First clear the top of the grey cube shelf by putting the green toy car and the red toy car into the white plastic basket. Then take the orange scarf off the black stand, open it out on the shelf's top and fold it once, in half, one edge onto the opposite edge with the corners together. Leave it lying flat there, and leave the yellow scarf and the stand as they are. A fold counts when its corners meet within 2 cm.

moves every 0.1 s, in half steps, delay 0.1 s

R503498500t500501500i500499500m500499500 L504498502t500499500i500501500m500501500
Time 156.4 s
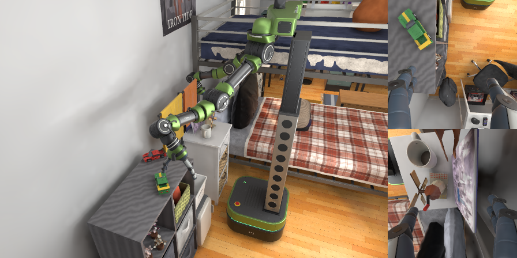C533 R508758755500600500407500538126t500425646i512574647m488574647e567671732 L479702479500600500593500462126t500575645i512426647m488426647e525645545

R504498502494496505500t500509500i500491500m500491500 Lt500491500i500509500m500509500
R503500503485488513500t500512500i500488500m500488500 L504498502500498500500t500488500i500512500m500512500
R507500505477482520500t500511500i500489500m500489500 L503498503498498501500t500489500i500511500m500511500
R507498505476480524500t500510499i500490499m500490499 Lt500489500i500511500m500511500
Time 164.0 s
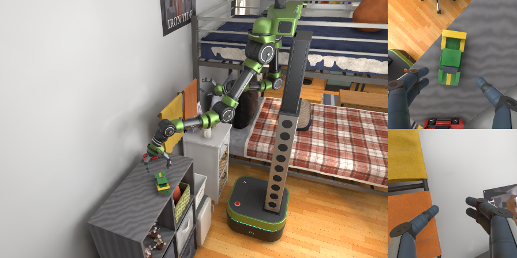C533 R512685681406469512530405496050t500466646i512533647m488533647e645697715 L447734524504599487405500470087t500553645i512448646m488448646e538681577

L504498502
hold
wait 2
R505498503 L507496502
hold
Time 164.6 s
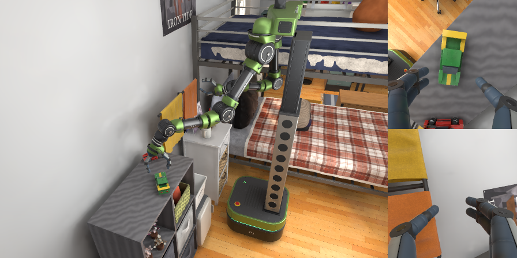C533 R512685681406469512530405496050t500466646i512533647m488533647e645697715 L447734524504599487405500470087t500553645i512448646m488448646e538681578

R505498503
hold
R504498502
hold
Lt500498500i500503500m500503500
L504502499t500497500
L508508493t500486500i500511500m500511500
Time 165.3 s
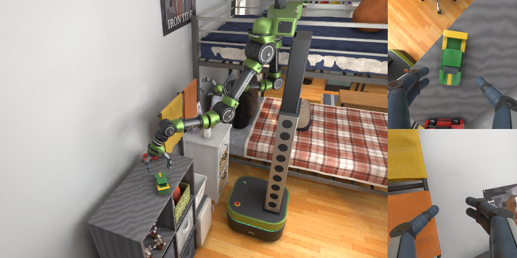C533 R512684682405469512530405496050t500466646i512533647m488533647e645697716 L448734524504599487405500470084t500552645i512450646m488450646e538681578

L511522488500502500500t500499500i500502500m500502500
L514534485t500499500i500501500m500501500
L512546484498504501500t500503500
L512554484i500499500m500499500
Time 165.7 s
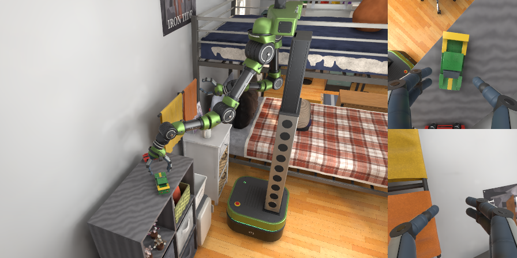C533 R512684682405469512530405496050t500466646i512533647m488533647e645697716 L449739521504599487404500471076t500548646i512454646m488454646e539681577

L511558485
L509556489
L505548493
L505538496500500500500
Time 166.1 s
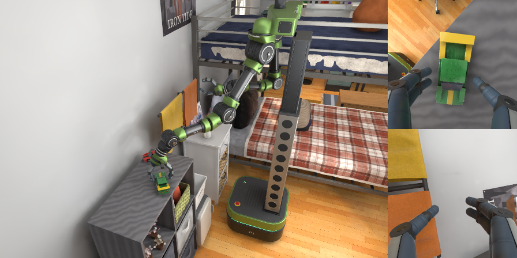C533 R512684682405469512530405496050t500466646i512533647m488533647e645697716 L450749519504599486404500472077t500548646i512453646m488453646e539680575

L505526496
L504516499
hold
L503502500
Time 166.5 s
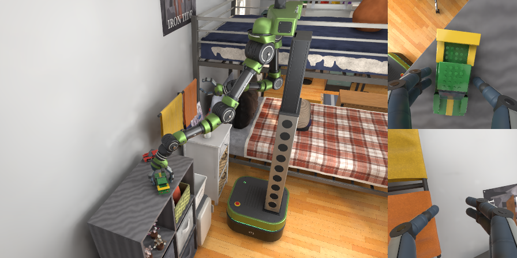C533 R512684682405469512530405496050t500466646i512533647m488533647e645697716 L451753518504599487404500472077t500548646i512453646m488453646e538680575

L503498500
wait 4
L501496502
hold
hold
Lt500494500i500507500m500507500
Lt500488500i500512500m500512500
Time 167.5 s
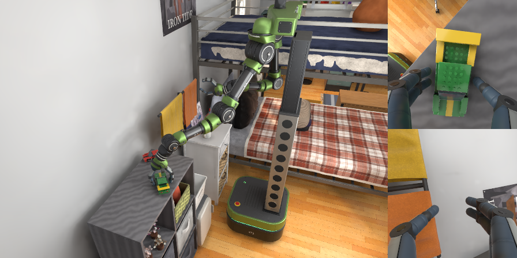C533 R512684682405469512530405496050t500466646i512533647m488533647e645697716 L450753518504599486404500472075t500547646i512454646m488454646e538679575

Lt500488500i500512500m500512500
Lt500489500i500511500m500511500
Lt500494499i500504500m500504500
Lt500481495i500514497m500514497
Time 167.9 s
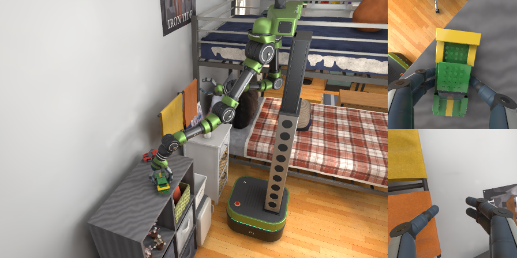C533 R512684682406469512530405496050t500466646i512533647m488533647e645697716 L450753518504599486404500472058t500538646i512463647m488463647e538679575

Lt500468489i500524494m500524494
Lt500466488i500526493m500527493
Lt500465488i500529492m500530492
Lt500466488
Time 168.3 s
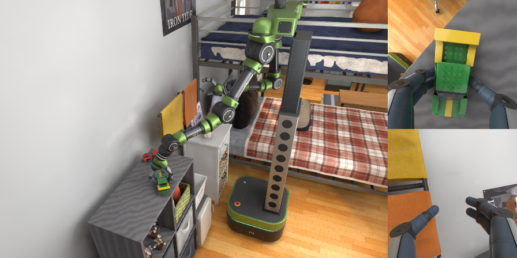C533 R512684682406469512530405496050t500466646i512533647m488533647e645697716 L450753518504599486404500472055t500536645i512464646m488463646e538679575

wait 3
L501490502
L503480503
L504468505500502500500
L505460509500504500500
L509456519500512500500
